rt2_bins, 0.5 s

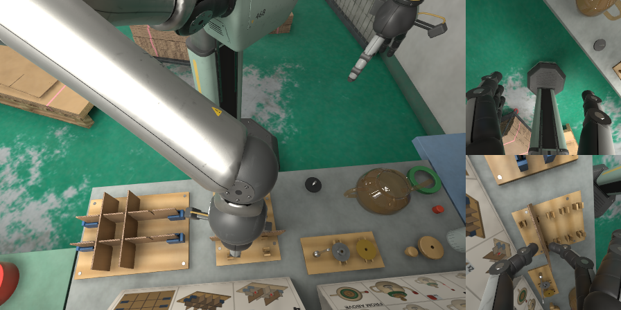R 447 -448 142, -8 9 -99, -61 78 12, 16, tips 0 -18 145, 23 103 129, 0 16 146, -23 103 129. L 405 67 270, 0 0 -100, 0 -100 0, 126, tips 0 76 145, 23 -74 147, 0 -74 147, -23 -74 147. Base. Camera 520 -529 673, -35 34 -87, 70 71 -1

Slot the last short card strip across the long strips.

0 140 140 108 126 129 168 222 128 128 128 128 128 128 128 128 128 128 128 128 128 128 128 128 128 128 0 128 128 128 128 128 128 128 128 128 128 128 128 128 128 128
